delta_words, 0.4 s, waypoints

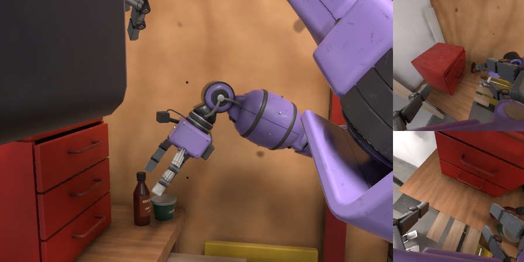R -94 255 836, -57 82 -5, -8 0 100, 128. L -171 -72 578, -27 50 82, 92 -12 38, 128. Camera 1328, 0 15 99, 100 0 0

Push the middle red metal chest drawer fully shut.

done
